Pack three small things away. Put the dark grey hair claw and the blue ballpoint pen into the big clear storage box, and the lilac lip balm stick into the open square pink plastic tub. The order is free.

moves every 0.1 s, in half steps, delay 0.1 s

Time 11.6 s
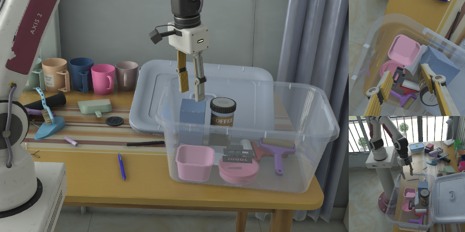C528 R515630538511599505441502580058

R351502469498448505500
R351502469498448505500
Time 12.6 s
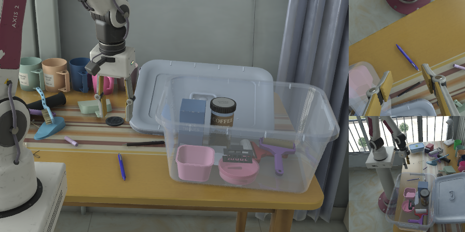C528 R469648533502600510402500521058

R518640533504450500500
R513636529504452500500
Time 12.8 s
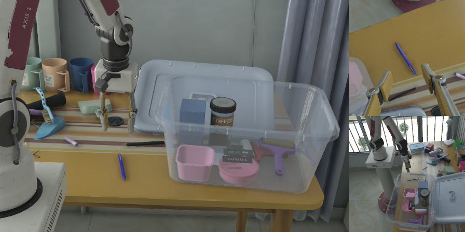C528 R470659536500599511400499507058

R508620523506458499500
R504596516505466497500
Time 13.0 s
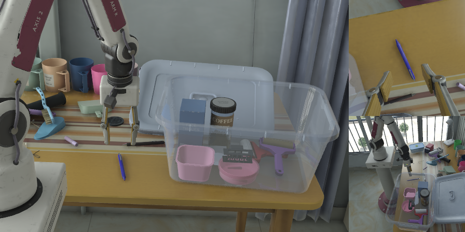C528 R471670539498599511400499494058

R503568510504476498500
hold
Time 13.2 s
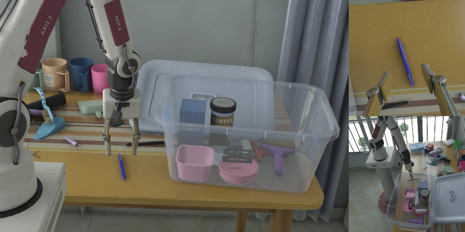C528 R472679540497599513401499483058

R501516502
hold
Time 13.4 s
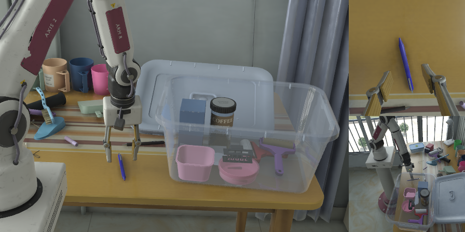C528 R472684541497599513402500478058

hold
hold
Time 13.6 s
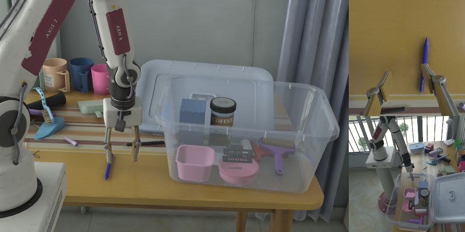C528 R472684541497599513403500477058

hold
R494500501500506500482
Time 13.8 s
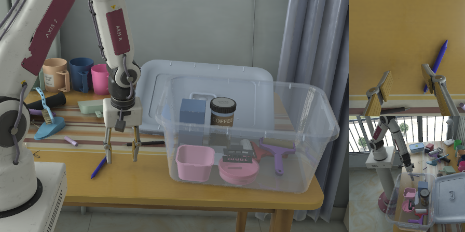C528 R472684541497599513403500477058

R485500501498512501500
R474500503496522500500
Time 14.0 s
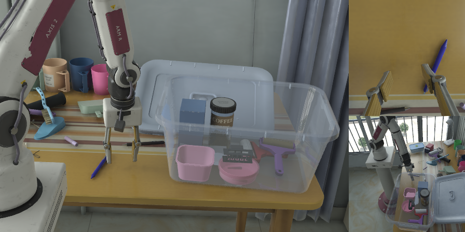C528 R471684541497599513402500479058

R463500504494532501500
R457500505494538501500
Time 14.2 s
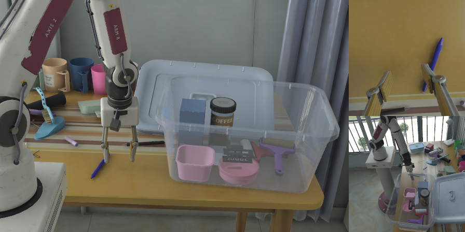C528 R469684541497599512401499485058

R451500506494544501500
R449500507493546499500
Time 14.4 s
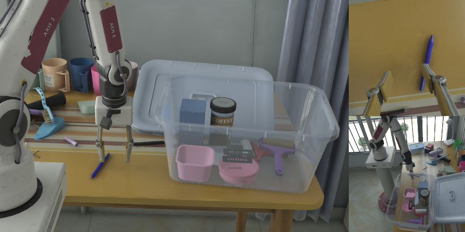C528 R466684541499599510400499495058

R449502507493546499500
R455512506493540499500
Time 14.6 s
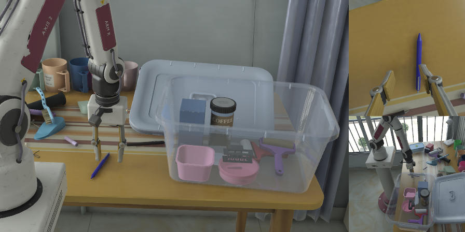C528 R462684542500600509400499508041

R462524505496532500500
R475536504
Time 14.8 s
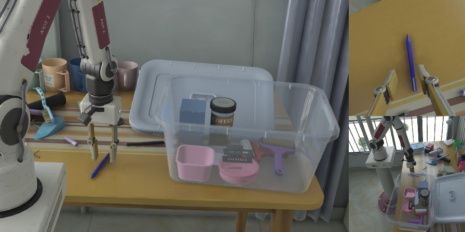C528 R458685542501600507402500519040

R486540503498510501500
R495532503
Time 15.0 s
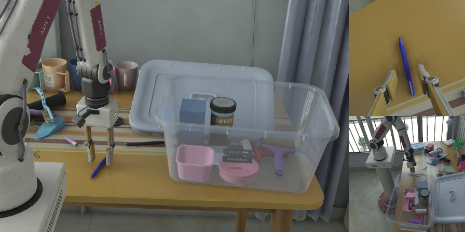C528 R456688543501600506403500524040

hold
hold
